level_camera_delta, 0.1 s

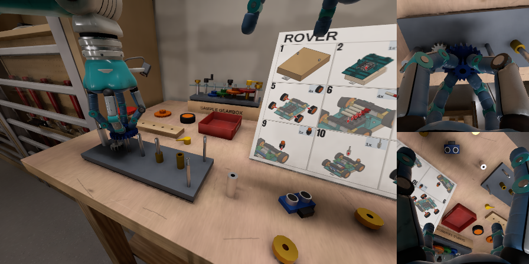R 120 -38 161, 0 100 0, -85 0 53, 126, tips 0 -73 123, 72 0 123, 0 72 123, -72 0 123. L -161 125 274, 0 100 0, 96 1 29, 19, tips 0 15 122, 17 0 119, 0 -17 122, -16 0 119. Base. Head 32 27. Camera 208, 0 45 89, 100 0 0

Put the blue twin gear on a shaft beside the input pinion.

L499508500500500500485t500482489i490508496m500515492r510508495 B500500500
